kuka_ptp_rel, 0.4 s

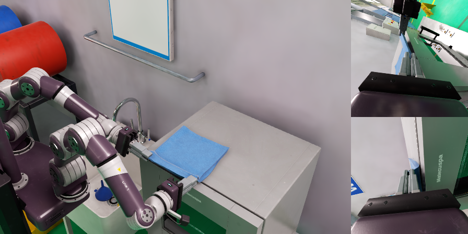R joints 94 19 22 94 -97 -86 -46, 254 -597 1459, 99 -3 -14, -14 0 -99, 4. L joints -65 10 40 77 141 30 -48, 252 -401 1456, 10 -97 -23, -21 20 -96, 5. Torso joints 990. Camera -392 -1087 2308, 61 53 -59, 65 -76 -1

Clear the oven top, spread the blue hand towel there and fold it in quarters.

R: PTP_REL {A1 -4.00, A2 -4.05, A3 -5.53, A4 -2.19, A5 -9.41, A6 7.57, A7 13.92}
R: GRIP(2.0)
L: PTP_REL {A1 2.32, A2 2.35, A3 -7.15, A4 1.55, A5 -7.46, A6 -0.49, A7 22.67}
L: GRIP(2.7)
